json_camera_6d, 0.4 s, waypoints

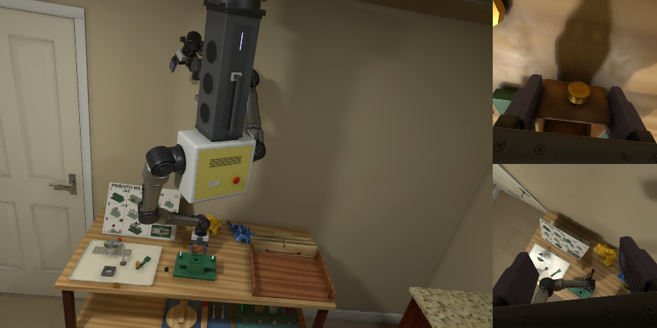R -330 -488 1688, -48 48 73, 75 -21 63, 94. L -271 489 1892, -15 95 26, 99 14 8, 71. Base. Camera 1315, 16 -90 -42
{"right": {"position": [-0.330, -0.488, 1.688], "rotation": [-0.459, -0.849, 0.262, 0.748, -0.211, 0.629], "gripper": 0.094}, "left": {"position": [-0.271, 0.489, 1.892], "rotation": [-0.038, -0.265, 0.963, 0.988, 0.136, 0.077], "gripper": 0.071}, "base": [0.000, 0.000, 0.000]}

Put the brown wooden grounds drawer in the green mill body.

{"right": {"position": [-0.330, -0.488, 1.688], "rotation": [-0.459, -0.849, 0.262, 0.748, -0.211, 0.629], "gripper": 0.094}, "left": {"position": [-0.271, 0.499, 1.868], "rotation": [-0.037, -0.265, 0.964, 0.988, 0.137, 0.076], "gripper": 0.061}, "base": [0.000, 0.000, 0.000]}
